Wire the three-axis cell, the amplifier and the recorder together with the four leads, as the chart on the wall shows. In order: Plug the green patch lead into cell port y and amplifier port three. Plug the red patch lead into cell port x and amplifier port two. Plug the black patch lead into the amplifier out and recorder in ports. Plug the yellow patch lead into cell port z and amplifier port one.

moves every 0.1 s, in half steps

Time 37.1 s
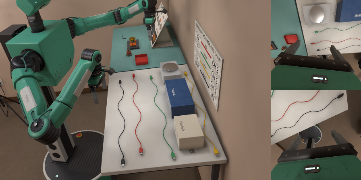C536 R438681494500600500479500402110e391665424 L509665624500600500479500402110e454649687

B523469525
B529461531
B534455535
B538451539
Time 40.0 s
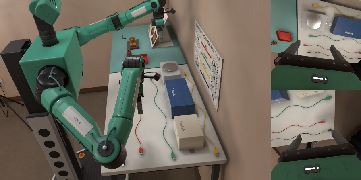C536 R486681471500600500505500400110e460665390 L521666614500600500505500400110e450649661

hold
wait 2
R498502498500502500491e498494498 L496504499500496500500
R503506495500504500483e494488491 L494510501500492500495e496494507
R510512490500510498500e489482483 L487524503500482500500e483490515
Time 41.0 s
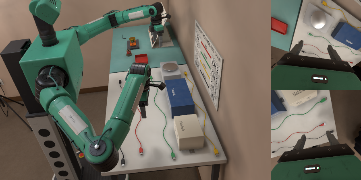C536 R492689466501600501483501401075e455659384 L516676615500600500535500406084e444646667

R527532479503530496491 L483538505500462500484
R525532479502532498500 L485536505500462500500
R525530479502532498492 L486532507500464500489
R523530478503532496500 L484536507500462500500
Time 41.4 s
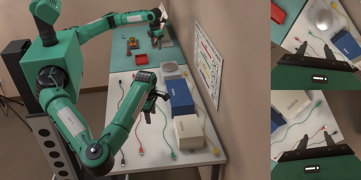C536 R498696461503600503460503408058e451661382 L514684617499600500560501420062e440649669

R523528478501532496491 L483536505500462498489
R523526480500532498500 L485534503500462498500
R522528482502532498491 L487532505500462500489
R522528482503530496500 L487534505498462500500
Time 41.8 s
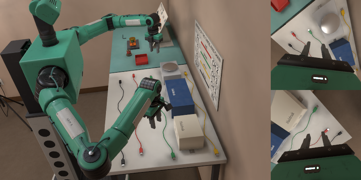C536 R503702457505600503440505420040e448663380 L511692618500600500581500441040e436652671

R522526482503530496500 L485532503498462500500
R521526480503532496500 L483532503500464500500
R523528480503532496500 L483534503500464500500
R523530480502532498500 L483536505500462500500e487508505
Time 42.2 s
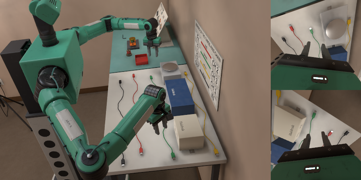C536 R509709453507600503423508437040e446665379 L508700619500600500594500465040e433655672

R524528481502532498500 L482536507500462500500e484506507
R522530482500530498500 L480540508500462500500e484506507
R520532482501530496500 L480542506500462500500e485514505
R516534483503532496500 L482542507500464500500e485514505
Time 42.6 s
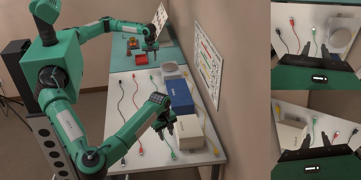C536 R514716449510600503410510457040e445667380 L504709620500600500600500494040e429657674

R516536483503532496500 L484548507500468500500
R515540485502530498500 L484562509500476500500
R513546488502530498500 L486572507500486500500
R510552492500530498500 L491574504500494500500
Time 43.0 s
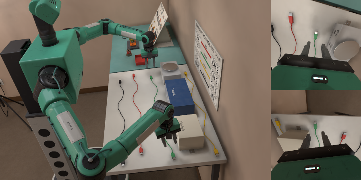C536 R517726446511599502403511479040e444670380 L501723622499600500600501509040e425660675

R508556493500526498500 L496570501
R505552495500516498500 L498562500
R500542498500508498500 L496550499
R500524500 L496532499500500498500
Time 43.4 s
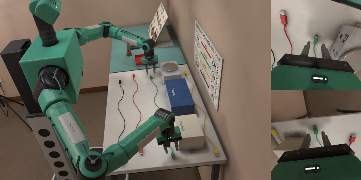C536 R518736445512599501401512490040e443675381 L501736622499600500600501509040e425665674

R498512500 L496516499
L498504500
R498500500
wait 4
R496496499 L498496500
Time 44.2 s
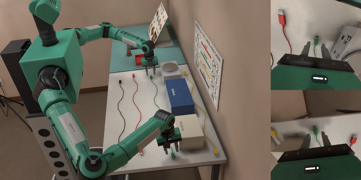C536 R518737445512599501401512490040e443675382 L501738622500600500600500510040e425666674

hold
hold
hold
R500502500500500500496 L498504500500500500496
R500510500500500500489 L496512499500498500490
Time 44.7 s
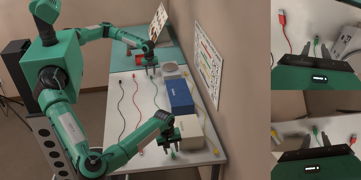C536 R518737445512599501401512490036e443675381 L501738622500600500600500510038e425666674

R502526498 L496528499
R504536499 L498538500500498500497e509508494
R502530500 L498530500e509506494
R500516500 L498514500
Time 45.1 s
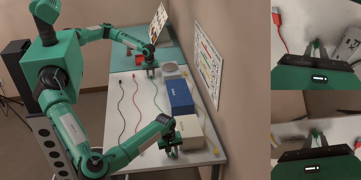C536 R519744445512599501401512490029e444678383 L501744622500600500599500511027e426668673

R498504500 L496506499
R498500500500500498503
hold
R498498500500500500471 L500498500500500500473
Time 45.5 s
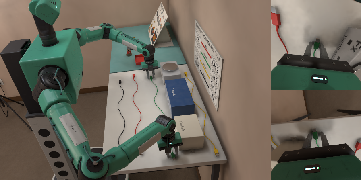C536 R519745445513599501401513490032e443678383 L501745622500600500599500511027e426668673

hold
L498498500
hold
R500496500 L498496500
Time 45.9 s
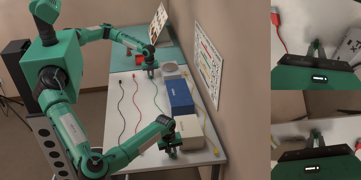C536 R519744445512599501401512490016e443678383 L501745622500600500599500511016e426668673

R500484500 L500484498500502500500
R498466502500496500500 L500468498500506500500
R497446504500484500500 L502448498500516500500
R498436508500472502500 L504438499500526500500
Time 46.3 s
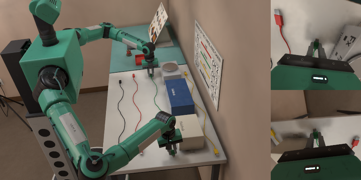C536 R519738446512599502402512484016e444676382 L501739621500600500600500505016e426666673

R497448516498474502500 L511446496500524500500
R496468522498482502500 L513462497500518500500
R497486516500490502500 L509480498500510500500
L502492498
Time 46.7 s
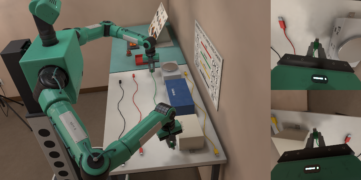C536 R519730449511599502405511470016e446673383 L504731621500600500600500491016e427664673

hold
hold
R498498500
hold
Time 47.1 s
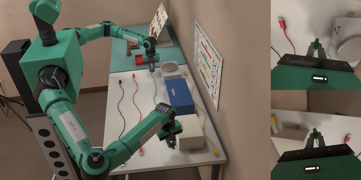C536 R519730449510599502405511470016e446673383 L504731621500600500600500491016e427664673

R499496506500498500500 L500500500500506500500
R497494516500494500500 L500498500500512500500
R495496536498486500500 L502496498500520500500
R492500558498478500500 L504496499500528500500
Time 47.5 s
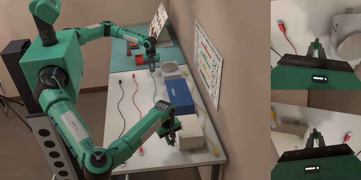C536 R518730455510599502408511463016e448674384 L504730621500600500598500480016e428664673

R491500574498472502500 L504498499500532500500
R492498578498468502500 L505500497500534500500
R492498578498464502500 L505500495500534498500
R493500574498464502500 L505500497500534498500e511496496
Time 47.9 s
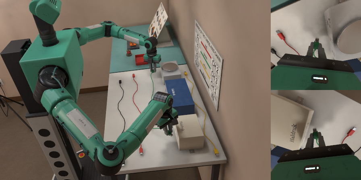C536 R517730471508600503420508441016e457677393 L506731620500600500590500456016e429664672

R493498572499464504500 L505500497500534500500
R494496570499464504500 L505500497500534500500
R494496566498464502500 L503500496500534500500
R492498566498464502500 L502502498500534500500
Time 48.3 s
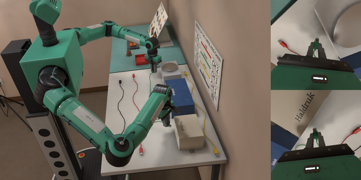C536 R516730486505600503438506421016e465679403 L507731620500600500575500434016e431663672

R492496566498466502500 L502502498500534500500
R492498568498466502500 L502502498500534500500
R492498568498464502500 L500502498500534500500
R492496566498464502500 L500502498500534500500
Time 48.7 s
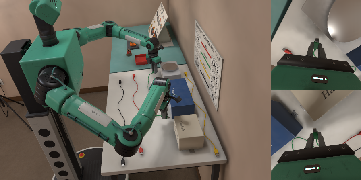C536 R515730501503600502461503408016e473679415 L508732620500600500556500417016e431664671

R490496567500464502500 L502504498500534500500
R490496569500464502500 L502504498500534500500
R490496576498464502500 L501504496500534500500e509496496
R491498582498466502500 L501504496500532498500
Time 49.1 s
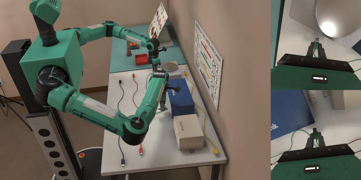C536 R513729518501600501487501401016e479678428 L509734620500600500533500406016e432663671

R492498588498468502500 L502504498500532498500
R492500586500472500500 L500506498500532500500
R497518573500482500500 L500506498500530500500
R506534550 L500508498500526500500
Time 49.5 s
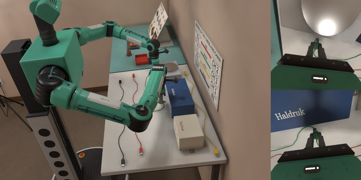C536 R513732535500600500504500400016e484678445 L509736620500600500510500401016e433664671

R507530526 L502506498500516500500
R503518507 L500504498500508500500
R500506498 L498500498
R498500498
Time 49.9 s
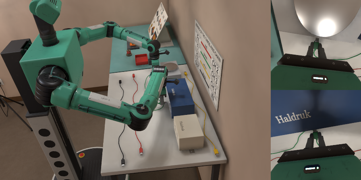C536 R514736537500600500504500400016e484680449 L510737620500600499504499400016e433664670

hold
hold
hold
R498498498
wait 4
L499498496
hold
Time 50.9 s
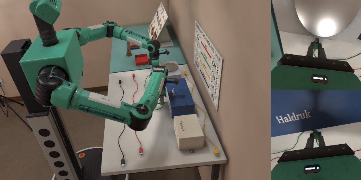C536 R514736537500600500504500400016e484680449 L510737619500600499505499400016e433664670

hold
hold
R500498498504500501500 L502496498502500498500
R504498501508500500500 L506496499504500499500
R504500501512500500500
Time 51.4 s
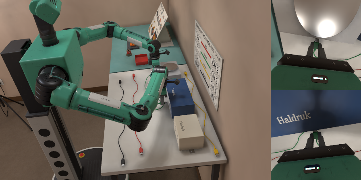C536 R515736537500600503504503400016e483680448 L511737620500600501505501400016e434664670

R502500500510500500500
R506498499506500499500 L504498499
R508498500 L508498500
R510498500 L511496498
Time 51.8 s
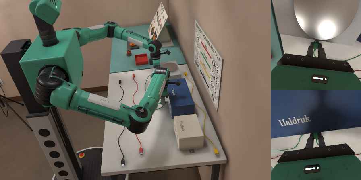C536 R516736538500600508504508400016e483681446 L512737620500600501505501400016e435664669

R511498498 L511496498
R511498498 L511496498
R513498499 L511498498
R516498499 L515496499
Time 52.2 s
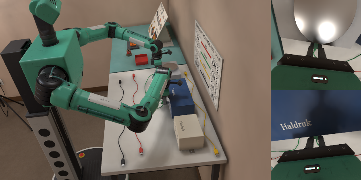C536 R518736538499600508504508400016e483680447 L514737620500600501505501400016e437665668

R520500500 L519496498
R516500499 L519496498
R518500500 L516496499
L515496499
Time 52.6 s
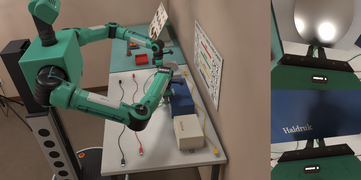C536 R521736538499600507504508400016e483680448 L516737620499600501505501400016e439665666

R508500500
R502500500503500496500 L500496498
R496500499 L495496497
R494500499e496510499
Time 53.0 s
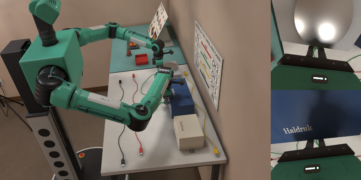C536 R521736538499600508504508400016e483680448 L516737620500600501505501400016e438665667

L495496497
hold
hold
hold
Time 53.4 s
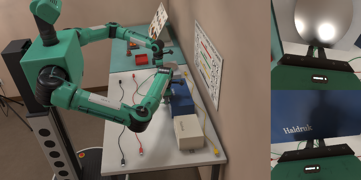C536 R521736538500600508504508400016e483681447 L516737620500600501505501400016e438665667

R496498499500500500520 L495496497500500500520
hold
hold
hold
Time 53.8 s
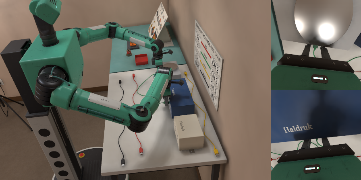C536 R520736538500600508505508400036e483681447 L516737620500600501505501400036e437665667

R498496500 L498496498
R496492499 L498492498
R491480494500502500500 L494480499500496500500
R485462483500506500504 L486466499500490500504
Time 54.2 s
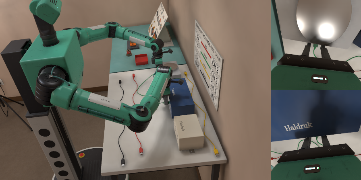C536 R519733537500600508503508400036e483680447 L515734620500600501507501400036e437665668

R477458465500514500500 L478462499500482500500
R469472443500524502500 L469468504500472500500e483482515
R465488431500532502500 L462478508500466500500
R464498429498536502500 L457488510500466500500
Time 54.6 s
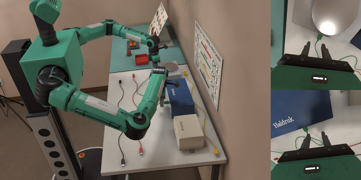C536 R513728525501600508484508402040e481679435 L509728621500600501528501404040e432661671

R465502433498536502500 L459498510500466500500
R468502436498536502500 L461500510500464500500
R470502439498536502503 L463500509500464500503
R470502439499536504500 L463498509500464500500
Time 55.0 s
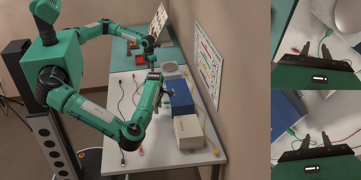C536 R506729512502600506458506409043e475681422 L501729624500600501552501415043e425660675

R472502439499536504497 L463500509500466500497
R474500439498536502500e469512453 L465500509498466500500
R473500441498536502500 L467500512498464500500
R473500441498534502500 L465500509500464500500
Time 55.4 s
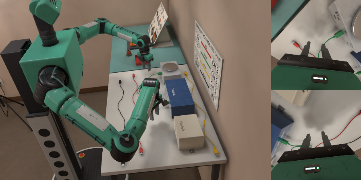C536 R501729499502600504435504424040e469683411 L493729626500600500573500431040e418659678

R472500439498536502500 L463498509500464500500
R469500441500536502500 L464498507500466500500
R469500443500536502500 L466500507500466500500
R473500443498536502500 L466500507500466500500
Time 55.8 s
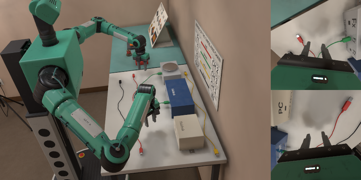C536 R495730487502600503417503444040e460683400 L486729628500600500588500453040e412657680

R471500441498536502500 L466500507500464500500
R470500439498536502500 L463502509500464500500
R468500436498536502500 L462502508500466500500
R468500430500536502500 L459502512500466500500
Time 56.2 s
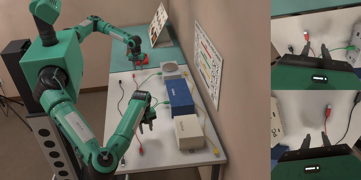C536 R488730474501600501405501469040e451681390 L478730630500600500597500478040e405655682

R466504428500534502500 L457506511500466500500
R467510424498534502500 L457510511500464500500
R470522430498528502500 L462518508500468500500
R476532450500518502500 L470528506500478500500
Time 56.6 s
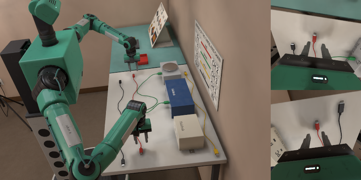C536 R482733459500600500400500491040e437676378 L470733633500600500600500502040e398652684

R483532472500508500500 L481530504500488500500
R492522488 L493520503500494500500
R496512497 L498508502
hold
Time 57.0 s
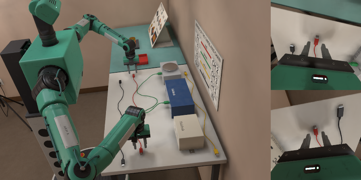C536 R480738456500600500400500493040e433676376 L469737633500600500600500506040e397652684

hold
hold
R498504500500500500496 L500504498500500500496
R500510500500502500489 L504512499500500500490
R500526500 L504526499
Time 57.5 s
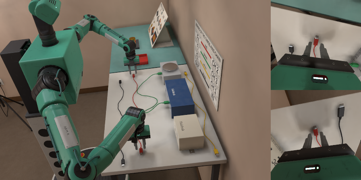C536 R481740456500600500400500494029e433676376 L469739633500600500600500506030e398653684

R500536502 L504536499500498500497e517510497
R500530502 L502530500
R500518502 L500516500
R498508500500500500500
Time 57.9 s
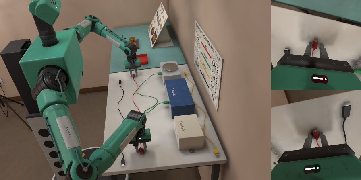C536 R481746457500600500400500494029e433679377 L470745633499600500600501507027e400654683

R498500500500500500503
hold
R498498500500500500468 L498498498500500498473
hold
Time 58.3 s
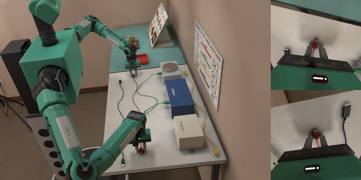C536 R481746457500600500400500494017e433679378 L470745633500600500600500507017e400655683

L498500500
hold
R500496498 L500496500
R502484498500498500500 L502484500500502500500
R504468499500496500500 L504468501500504500500
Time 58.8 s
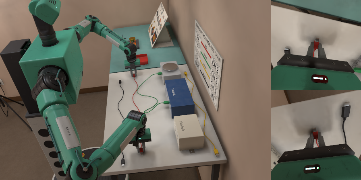C536 R481744457500600500400500493016e434679377 L470744633500600500600500506016e400654683

R510450502500484500500 L508448500500516500500
R513440505500472500500 L515438499500526500500
R516450513500474500500 L521448498500526500500
R517468518500482500500 L522468501500520500500
